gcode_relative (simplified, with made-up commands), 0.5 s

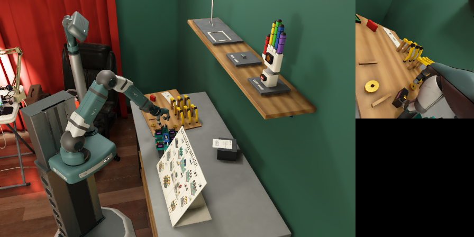R 108 612 81, 2 14 -99, 9 99 14, 34, tips 15 13 124, 15 80 125, 6 44 74. Base. Camera 1204 -580 1258, -52 63 -58, 77 64 0

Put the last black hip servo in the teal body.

G91 G1 X-0.6 Y-0.3 Z-19.0 A0.0 B0.0 C0.0 S34.1
